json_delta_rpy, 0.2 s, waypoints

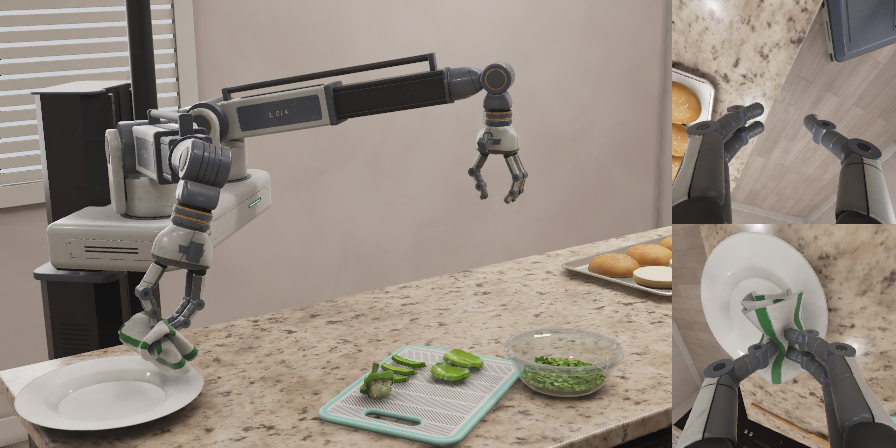R 261 -632 1020, -23 -26 -94, 63 70 -35, 4, tips 0 -13 143, 12 8 146, -12 8 146. L 689 132 1064, 0 0 -100, -93 38 0, 44, tips 0 31 145, 12 -30 146, -12 -30 147. Camera 857 -1912 1503, -24 94 -24, 97 24 -3

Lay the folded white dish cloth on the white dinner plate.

{"right": {"position": {"x": -20.8, "y": -24.6, "z": -17.0}, "rotation": {"roll": -0.2, "pitch": 0.7, "yaw": 1.6}, "grip": 0.00, "thumb": {"thumb_x": 0.0, "thumb_y": 20.3, "thumb_z": -10.7}, "index": {"index_x": 0.0, "index_y": -18.1, "index_z": -9.0}, "middle": {"middle_x": 0.0, "middle_y": -17.2, "middle_z": -8.6}}, "left": {"thumb": {"thumb_x": 0.0, "thumb_y": 0.3, "thumb_z": 0.0}, "index": {"index_x": 0.0, "index_y": -0.1, "index_z": -0.1}, "middle": {"middle_x": 0.0, "middle_y": -0.3, "middle_z": 0.0}}}
